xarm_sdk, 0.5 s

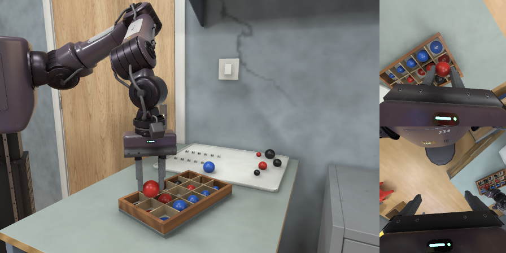R 307 16 470, 0 0 -100, 0 100 0, 110. L 475 386 84, -1 0 -100, -23 -97 0, 36. Base. Camera 1013 221 336, -88 43 -21, 44 90 1
right.set_servo_cartesian([307.0, 16.1, 469.9, -180.0, -0.1, -180.0])
right.set_gripper_position(850)
left.set_servo_cartesian([475.0, 386.3, 83.8, 179.9, 0.4, -13.0])
left.set_gripper_position(278)
base.move(0.0, 0.0, 0.0)

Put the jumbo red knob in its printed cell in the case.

right.set_servo_cartesian([307.3, 16.5, 469.8, -180.0, -0.1, -180.0])
left.set_servo_cartesian([478.5, 380.0, 74.4, 179.7, 0.2, -13.2])
left.set_gripper_position(0)
base.move(0.0, -0.1, 0.0)
